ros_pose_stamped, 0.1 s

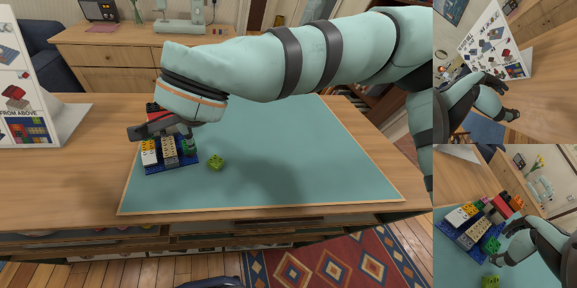R 497 5 80, -1 -4 -100, 99 17 -2, 48, tips 13 9 104, 18 69 105, 4 69 105. L 437 322 151, 0 0 -100, -77 -64 0, 44, tips 12 -11 104, 18 -67 105, 3 -67 105. Base. Head -9 32. Camera 250 -12 347, 63 -13 -77, -14 -99 5
right_pose: {position: {x: 0.4974, y: 0.0053, z: 0.0796}, orientation: {x: 0.644, y: 0.765, z: -0.019, w: 0.007}}
right_gripper: {position: 0.0481}
right_thumb: {thumb_x: 0.0129, thumb_y: 0.0087, thumb_z: 0.1040}
right_index: {index_x: 0.0178, index_y: 0.0694, index_z: 0.1051}
right_middle: {middle_x: 0.0035, middle_y: 0.0695, middle_z: 0.1048}
left_pose: {position: {x: 0.4369, y: 0.3217, z: 0.1512}, orientation: {x: 0.905, y: -0.425, z: 0.001, w: 0.001}}
left_gripper: {position: 0.0442}
left_thumb: {thumb_x: 0.0121, thumb_y: -0.0105, thumb_z: 0.1045}
left_index: {index_x: 0.0181, index_y: -0.0675, index_z: 0.1054}
left_middle: {middle_x: 0.0031, middle_y: -0.0671, middle_z: 0.1051}
base: {forward: 0.0000, left: 0.0000, turn_left: 0.000}
head: {pan: -0.149, tilt: 0.551}

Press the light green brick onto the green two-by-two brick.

right_pose: {position: {x: 0.4977, y: 0.0053, z: 0.0793}, orientation: {x: 0.644, y: 0.765, z: -0.020, w: 0.007}}
right_gripper: {position: 0.0489}
right_thumb: {thumb_x: 0.0126, thumb_y: 0.0084, thumb_z: 0.1040}
right_index: {index_x: 0.0177, index_y: 0.0701, index_z: 0.1051}
right_middle: {middle_x: 0.0036, middle_y: 0.0704, middle_z: 0.1048}
left_pose: {position: {x: 0.4371, y: 0.3218, z: 0.1510}, orientation: {x: 0.905, y: -0.425, z: 0.000, w: 0.001}}
left_thumb: {thumb_x: 0.0121, thumb_y: -0.0106, thumb_z: 0.1045}
left_index: {index_x: 0.0181, index_y: -0.0676, index_z: 0.1054}
left_middle: {middle_x: 0.0031, middle_y: -0.0672, middle_z: 0.1050}
base: {forward: 0.0000, left: -0.0002, turn_left: 0.000}
